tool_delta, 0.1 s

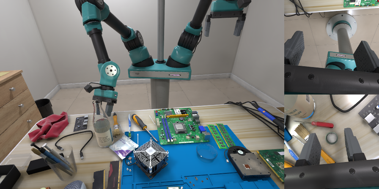R -197 385 538, -21 82 -53, -93 0 36, 46. L 296 82 601, 0 100 0, -98 0 20, 94. Camera 1205, -2 49 87, 100 5 0

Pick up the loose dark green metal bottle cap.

R499498508
